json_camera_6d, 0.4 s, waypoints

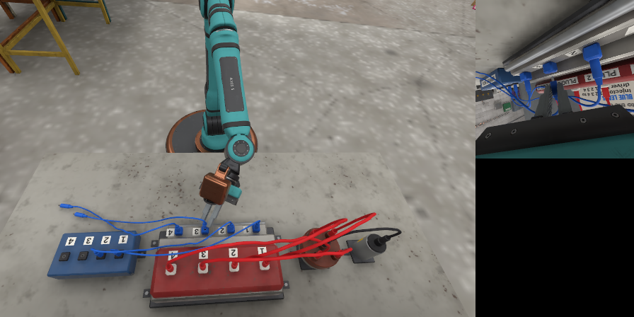R -88 177 628, -41 89 -18, 91 38 -19, 11. Base. Camera 720, 8 -59 -81
{"arm": {"position": [-0.088, 0.177, 0.628], "rotation": [0.101, 0.237, 0.966, 0.907, 0.378, -0.187], "gripper": 0.011}, "base": [0.000, 0.000, 0.000]}

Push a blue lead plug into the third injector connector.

{"arm": {"position": [-0.089, 0.183, 0.635], "rotation": [0.100, 0.237, 0.966, 0.907, 0.378, -0.187], "gripper": 0.000}, "base": [0.000, 0.000, 0.000]}
